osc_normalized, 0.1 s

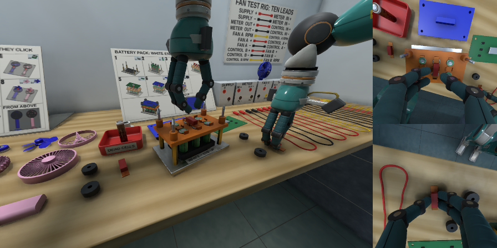R 456 -279 18, 0 0 -100, -47 88 0, 11, tips 0 -15 146, 12 13 147, -12 13 147. L 464 -49 125, 0 0 -100, 50 -87 0, 18, tips 0 18 145, 12 -16 147, -12 -17 146. Head -6 25. Camera 195 -9 201, 90 -9 -42, -10 -99 0

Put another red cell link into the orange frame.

[0.004, -0.005, 0.062, 0.000, 0.000, 0.000, 1.00, 0.000, -0.022, -0.005, 0.000, 0.024, -0.005, 0.000, 0.019, -0.005, -0.030, 0.090, 0.021, 0.000, 0.000, 0.000, 0.66, 0.000, 0.000, 0.000, 0.000, 0.000, 0.000, 0.000, 0.000, 0.000, 0.000, 0.000]
